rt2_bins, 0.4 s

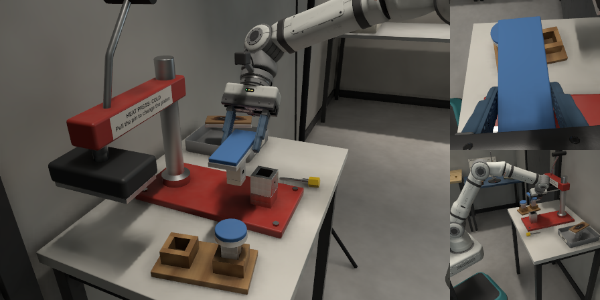R 606 -160 182, 25 63 -74, 93 -36 0, 56. Camera 615 509 506, 3 -89 -45, -100 -2 -3

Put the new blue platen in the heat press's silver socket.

0 88 90 125 128 129 119 149
